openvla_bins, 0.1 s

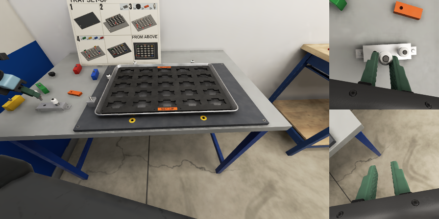R 547 105 302, 22 27 94, 90 31 -30, 24. L -574 -68 535, 8 34 94, 98 17 -14, 21. Base. Camera 433, 0 -68 -73

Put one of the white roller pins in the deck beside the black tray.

128 128 128 128 128 128 57 146 129 122 128 127 127 32 128 128 128
